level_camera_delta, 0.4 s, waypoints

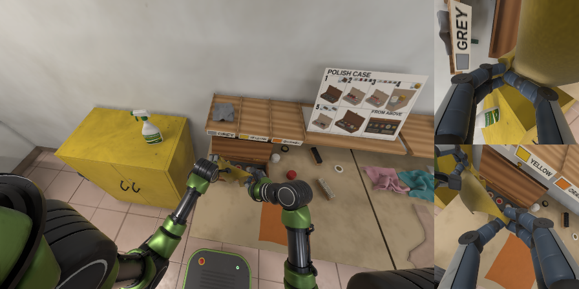R 147 641 315, -2 67 74, 86 -37 36, 0, tips 0 -5 146, 12 5 147, -12 4 148. L -8 740 450, 13 53 84, 6 84 -54, 0, tips 0 5 143, 12 -10 145, -12 -9 145. Base. Camera 1811, 0 80 60, 100 0 0

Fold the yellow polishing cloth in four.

R500498501500500499500t500511495i500492496m500491496 L499501499501501501500t500499499i500500500m500501499 B500500500
